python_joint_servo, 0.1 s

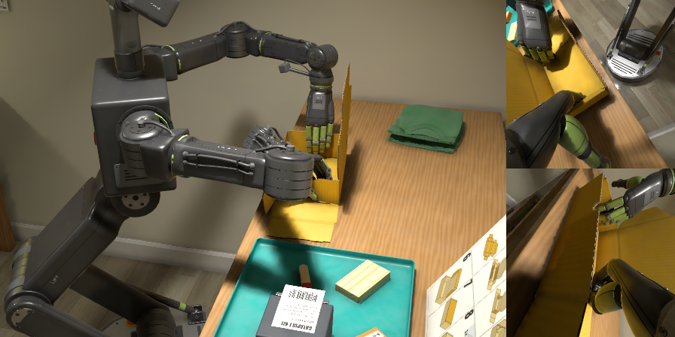R joints 94 38 -110 132 29 -75 52, 440 -105 860, 41 -36 -84, 69 72 3, 0, tips 15 39 124, 20 50 125, 5 53 124, -12 56 121, -28 56 109. L joints 92 32 -90 83 100 -87 -58, 501 158 896, 15 44 -89, 29 84 46, 96, tips 15 16 120, 21 -110 122, 4 -110 123, -12 -111 120, -28 -108 100. Torso joints 338. Base. Camera 67 -1422 1732, 14 85 -50, 98 -17 -2
right.servo_j([1.644, 0.669, -1.922, 2.311, 0.510, -1.317, 0.899])
right.gripper.move(0.000)
right.move_thumb(0.015, 0.039, 0.124)
right.move_index(0.020, 0.050, 0.125)
right.move_middle(0.005, 0.053, 0.124)
right.move_ring(-0.012, 0.056, 0.121)
right.move_little(-0.028, 0.056, 0.109)
left.servo_j([1.611, 0.561, -1.563, 1.454, 1.744, -1.523, -1.011])
left.gripper.move(0.096)
left.move_thumb(0.015, 0.016, 0.120)
left.move_index(0.021, -0.110, 0.122)
left.move_middle(0.004, -0.110, 0.123)
left.move_ring(-0.012, -0.111, 0.120)
left.move_little(-0.028, -0.108, 0.100)
torso.move(0.338)
base.move(0.000, 0.000, 0.000)

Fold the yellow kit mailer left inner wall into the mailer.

right.servo_j([1.631, 0.672, -1.931, 2.304, 0.502, -1.311, 0.905])
right.move_thumb(0.024, 0.067, 0.111)
right.move_index(0.019, 0.032, 0.116)
right.move_middle(0.005, 0.046, 0.120)
right.move_ring(-0.012, 0.054, 0.121)
right.move_little(-0.028, 0.054, 0.109)
left.servo_j([1.606, 0.557, -1.574, 1.453, 1.723, -1.522, -1.002])
left.move_thumb(0.015, 0.017, 0.120)
left.move_index(0.020, -0.107, 0.124)
left.move_middle(0.004, -0.104, 0.125)
left.move_ring(-0.012, -0.110, 0.120)
